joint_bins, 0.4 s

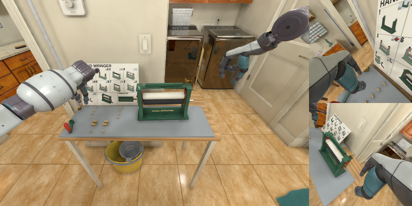R joints 145 72 -109 105 93 -59 11, 725 -393 327, 0 0 -100, 92 38 0, 24, tips 21 27 153, 22 89 154, 9 54 92. L joints 95 41 -65 77 35 -102 96, 885 403 113, 0 0 -100, -33 -94 0, 14, tips 22 -34 153, 23 -82 155, 9 -54 92. Torso joints 444. Base. Head -4 38. Camera 219 -6 592, 79 -6 -62, -8 -100 0

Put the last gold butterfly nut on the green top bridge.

128 128 128 128 128 128 128 50 128 128 128 128 128 128 128 128 128 122 121 133 89 124 134 141 29 128 128 128 128 128 128 128 128 128 129 128 128 128 128 128
